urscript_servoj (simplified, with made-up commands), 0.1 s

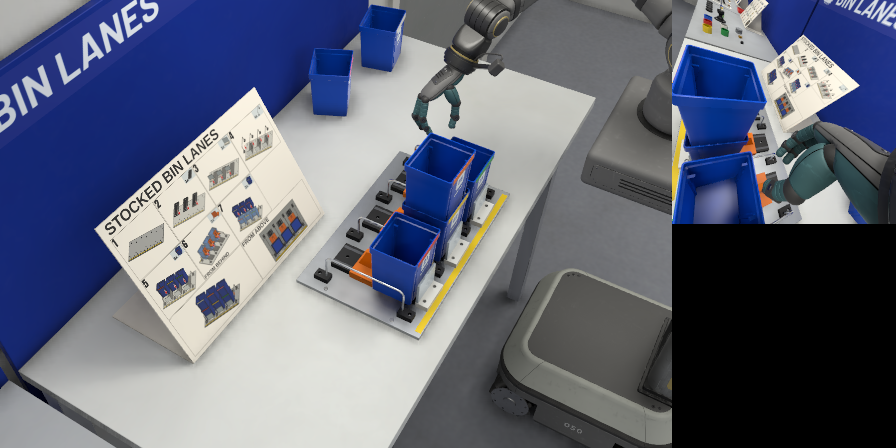R joints 32 71 87 106 -79 50 39, 436 284 198, -24 11 -96, 74 66 -11, 32, tips 12 17 104, 18 61 105, 4 61 105. Torso joints 593. Base. Camera 11 1348 1159, 36 -57 -74, -85 -52 -1
servoj([0.5573, 1.2325, 1.5234, 1.8510, -1.3801, 0.8683, 0.6819])
rq_move(153)
set_thumb([0.012, 0.017, 0.104])
set_index([0.018, 0.061, 0.105])
set_middle([0.004, 0.061, 0.105])
set_torso([0.593])
set_base([0.000, 0.000, 0.0000])

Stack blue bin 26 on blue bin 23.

servoj([0.5300, 1.3991, 1.5746, 1.7199, -1.2652, 0.9499, 0.1474])
